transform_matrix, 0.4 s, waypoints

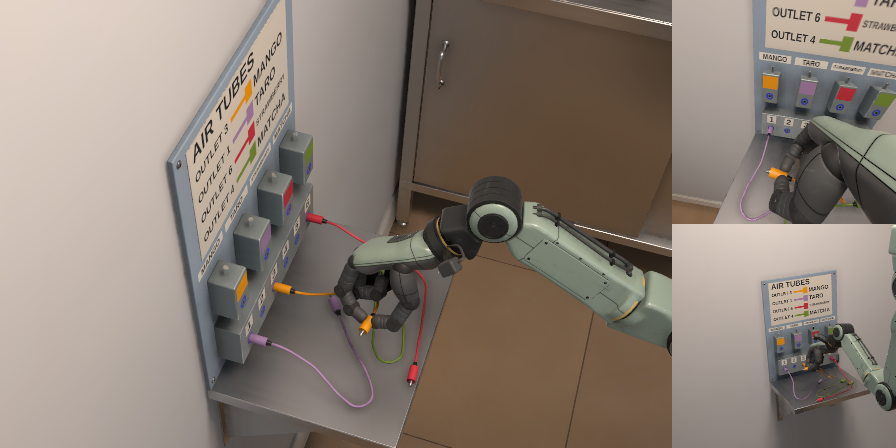R 627 108 124, 7 45 -89, 98 -18 -1, 2, tips 23 38 129, 25 63 132, 8 54 76, -14 52 67. Camera 421 879 1291, 20 -61 -77, -94 -33 1
matrix: 0.170 0.983 0.071 0.627 0.875 -0.183 0.449 0.108 0.454 -0.014 -0.891 0.124; gripper: 0.002; thumb: 0.023 0.038 0.129; index: 0.025 0.063 0.132; middle: 0.008 0.054 0.076; ring: -0.014 0.052 0.067

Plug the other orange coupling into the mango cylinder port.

matrix: 0.563 0.786 0.254 0.657 0.704 -0.618 0.351 0.132 0.432 -0.019 -0.902 0.158; gripper: 0.000; thumb: 0.025 0.063 0.115; index: 0.031 0.039 0.114
